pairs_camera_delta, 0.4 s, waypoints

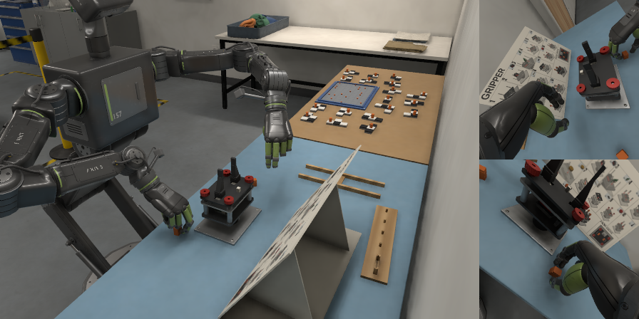R -172 183 990, 2 87 50, 93 16 -32, 27, tips 15 26 125, 24 67 126, 7 68 126, -10 40 66, -21 39 59. L 90 1 1028, 2 87 49, 0 -49 87, 30, tips 15 -24 124, 23 -69 125, 7 -69 125, -10 -40 66, -22 -39 60. Base. Camera 673, -2 -87 -50

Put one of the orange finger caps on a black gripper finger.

R: position x=+0 y=+0 z=+0 grip=-27 thumb thumb_x=+0 thumb_y=+10 thumb_z=+0 index index_x=+0 index_y=-11 index_z=+0 middle middle_x=+0 middle_y=-11 middle_z=+0 little little_x=+0 little_y=+0 little_z=-1 | L: position x=+0 y=+0 z=+0 grip=-1 thumb thumb_x=+0 thumb_y=+0 thumb_z=+0 index index_x=+0 index_y=+1 index_z=+0 middle middle_x=+0 middle_y=+0 middle_z=+0 ring ring_x=+0 ring_y=+0 ring_z=-1 little little_x=+0 little_y=+0 little_z=+0
